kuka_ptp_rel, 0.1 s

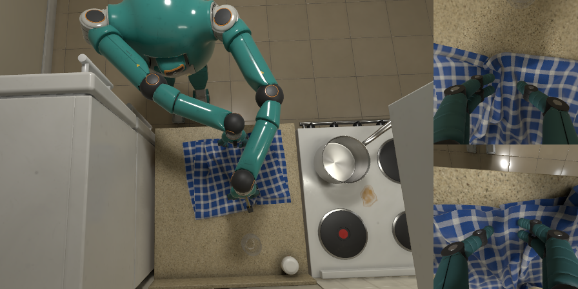R joints 123 -10 -80 32 -82 84 152, 466 252 34, 9 4 -100, -11 99 3, 40, tips 0 -29 145, 12 28 146, -12 27 147. L joints 103 52 -71 56 -97 88 -51, 675 279 66, 17 9 -98, 22 -98 -5, 37, tips 0 27 145, 12 -26 147, -12 -26 147. Torso joints 443. Camera 684 184 1152, -19 0 -98, 4 100 -1

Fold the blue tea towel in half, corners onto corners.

R: PTP_REL {A1 0.01, A2 0.05, A3 0.00, A4 0.14, A5 -0.01, A6 -0.01, A7 0.10}
R: GRIP(40.1)
L: PTP_REL {A1 -0.02, A2 -0.07, A3 -0.03, A4 -0.09, A5 -0.01, A6 -0.07, A7 -0.02}
L: GRIP(36.5)
